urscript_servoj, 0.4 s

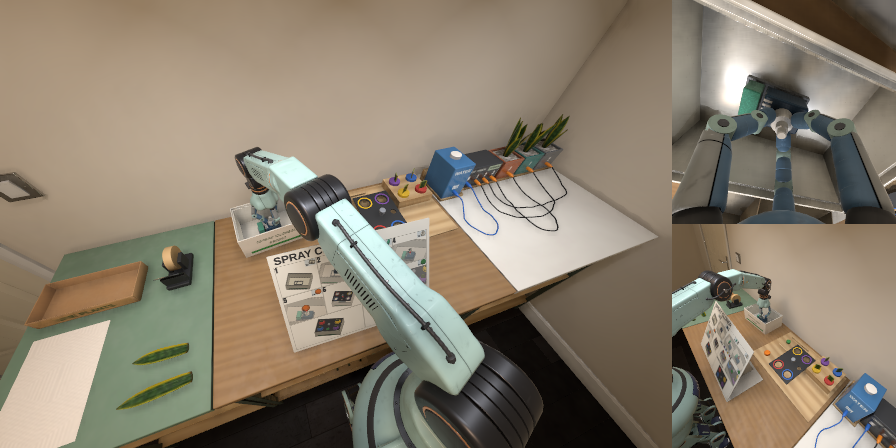R joints -20 67 40 -1 70 113, 654 244 65, 0 0 -100, -3 -100 0, 20, tips 0 -19 146, 11 11 144, -17 9 146. Torso joints 322. Base. Head -18 50. Camera 41 186 709, 61 -20 -77, -31 -95 0
servoj([-0.3559, 1.1649, 0.6942, -0.0245, 1.2172, 1.9660])
rq_move(220)
set_thumb([0.000, -0.019, 0.146])
set_index([0.011, 0.011, 0.144])
set_middle([-0.017, 0.009, 0.146])
set_torso([0.322])
set_base([0.000, 0.000, 0.0000])
set_head([-0.3156, 0.8730])

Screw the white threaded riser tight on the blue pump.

servoj([-0.3581, 1.1593, 0.7029, -0.0249, 1.2138, 1.9680])
rq_move(213)
set_thumb([0.000, -0.021, 0.146])
set_index([0.013, 0.012, 0.145])
set_middle([-0.020, 0.010, 0.146])
set_base([0.000, 0.000, -0.0005])
set_head([-0.3130, 0.8721])
